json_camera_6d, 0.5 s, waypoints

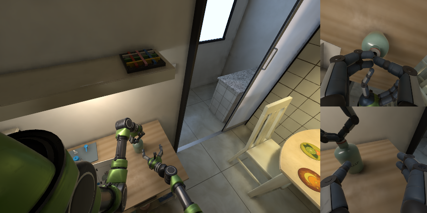R -58 302 920, -22 -43 87, 97 -16 16, 105, tips 0 -62 146, 12 61 147, -12 61 147. L -163 244 934, -5 74 67, 79 -39 48, 0, tips 0 8 129, 12 -8 131, -12 -7 130. Base. Camera 970, 0 -71 -71
{"right": {"position": [-0.058, 0.302, 0.920], "rotation": [-0.070, -0.886, -0.458, 0.974, -0.161, 0.161], "gripper": 0.105, "thumb": [0.000, -0.062, 0.146], "index": [0.012, 0.061, 0.147], "middle": [-0.012, 0.061, 0.147]}, "left": {"position": [-0.163, 0.244, 0.934], "rotation": [-0.617, -0.554, 0.559, 0.785, -0.386, 0.484], "gripper": 0.000, "thumb": [0.000, 0.008, 0.129], "index": [0.012, -0.008, 0.131], "middle": [-0.012, -0.007, 0.130]}, "base": [0.000, 0.000, 0.000]}

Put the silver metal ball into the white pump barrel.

{"right": {"position": [-0.058, 0.302, 0.919], "rotation": [-0.072, -0.886, -0.458, 0.973, -0.164, 0.163], "gripper": 0.106, "thumb": [0.000, -0.062, 0.146], "index": [0.012, 0.061, 0.147], "middle": [-0.012, 0.061, 0.147]}, "left": {"position": [-0.162, 0.246, 0.935], "rotation": [-0.623, -0.552, 0.554, 0.780, -0.392, 0.487], "gripper": 0.000, "thumb": [0.000, 0.007, 0.129], "index": [0.012, -0.006, 0.130], "middle": [-0.012, -0.007, 0.130]}, "base": [0.000, 0.000, -0.001]}
